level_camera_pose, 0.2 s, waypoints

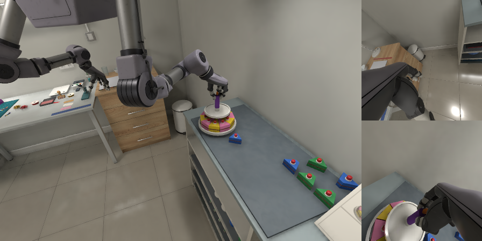R 132 413 749, 0 100 0, 95 -1 31, 14, tips 13 32 124, 22 61 125, 5 61 125, -12 43 56, -28 40 50. L -532 392 936, -19 94 -28, -48 -34 -81, 96, tips 15 12 123, 26 -105 124, 5 -106 125, -16 -106 122, -40 -102 103. Base. Camera 604, -6 58 81, 99 11 0
R533603437500600500595499531014t500500500i500500500m500500500r500500500l500500500 L367598484481594472452466419096t500500500i500500500m500500500r500500500l500500500 B500500500

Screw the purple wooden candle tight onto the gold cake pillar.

R533603437500600500595500532000t507524491i499488496m500487494
